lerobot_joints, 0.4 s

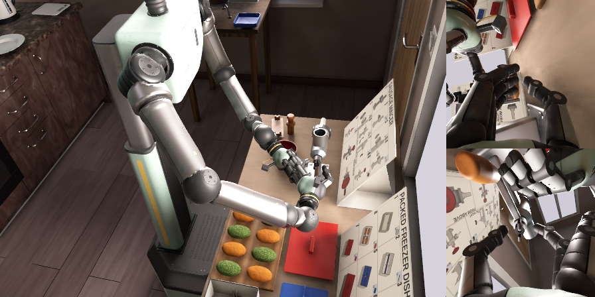R joints 50 42 -91 63 3 66 -18, 559 -107 144, 3 100 -1, -94 4 35, 43, tips 0 -31 145, 23 101 131, 0 30 146, -23 103 129. L joints 7 17 -57 91 9 -14 18, 516 -104 50, 70 -62 -34, -26 23 -94, 5, tips 0 13 145, 23 -11 147, 0 -11 147, -23 -11 147. Torso joints 836. Base. Camera 613 -1110 1154, -26 69 -67, 96 25 -11
{"right_j1.pos": 49.9, "right_j2.pos": 41.7, "right_j3.pos": -90.6, "right_j4.pos": 63.5, "right_j5.pos": 2.7, "right_j6.pos": 66.2, "right_j7.pos": -17.6, "right_grip.pos": 34, "right_thumb_x.pos": 0.0, "right_thumb_y.pos": -31.4, "right_thumb_z.pos": 145.2, "right_index_x.pos": 23.0, "right_index_y.pos": 100.9, "right_index_z.pos": 130.7, "right_middle_x.pos": 0.0, "right_middle_y.pos": 29.8, "right_middle_z.pos": 146.4, "right_ring_x.pos": -23.0, "right_ring_y.pos": 102.8, "right_ring_z.pos": 129.0, "left_j1.pos": 7.4, "left_j2.pos": 17.3, "left_j3.pos": -56.8, "left_j4.pos": 90.7, "left_j5.pos": 8.9, "left_j6.pos": -13.6, "left_j7.pos": 18.0, "left_grip.pos": 4, "left_thumb_x.pos": 0.0, "left_thumb_y.pos": 12.6, "left_thumb_z.pos": 144.9, "left_index_x.pos": 23.0, "left_index_y.pos": -11.0, "left_index_z.pos": 146.8, "left_middle_x.pos": 0.0, "left_middle_y.pos": -10.5, "left_middle_z.pos": 146.7, "left_ring_x.pos": -23.0, "left_ring_y.pos": -10.8, "left_ring_z.pos": 146.5, "t1.pos": 835.6, "forward.pos": 0.0, "left.pos": 0.0, "turn_left.pos": 0.0}

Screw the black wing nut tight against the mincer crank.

{"right_j1.pos": 50.1, "right_j2.pos": 41.2, "right_j3.pos": -90.2, "right_j4.pos": 62.6, "right_j5.pos": 1.3, "right_j6.pos": 67.1, "right_j7.pos": -15.5, "right_grip.pos": 22, "right_thumb_x.pos": 0.0, "right_thumb_y.pos": -22.2, "right_thumb_z.pos": 145.2, "right_index_x.pos": 23.0, "right_index_y.pos": 102.6, "right_index_z.pos": 129.2, "right_middle_x.pos": 0.0, "right_middle_y.pos": 22.6, "right_middle_z.pos": 147.3, "right_ring_x.pos": -23.0, "right_ring_y.pos": 102.9, "right_ring_z.pos": 129.3, "left_j1.pos": 7.8, "left_j2.pos": 17.1, "left_j3.pos": -56.6, "left_j4.pos": 90.2, "left_j5.pos": 8.4, "left_j6.pos": -13.6, "left_j7.pos": 18.3, "left_grip.pos": 5, "left_thumb_x.pos": 0.0, "left_thumb_y.pos": 12.7, "left_thumb_z.pos": 145.3, "left_index_x.pos": 23.0, "left_index_y.pos": -11.1, "left_index_z.pos": 147.0, "left_middle_x.pos": 0.0, "left_middle_y.pos": -10.7, "left_middle_z.pos": 146.9, "left_ring_x.pos": -23.0, "left_ring_y.pos": -10.6, "left_ring_z.pos": 147.0, "t1.pos": 835.6, "forward.pos": 0.0, "left.pos": 0.0, "turn_left.pos": 0.0}
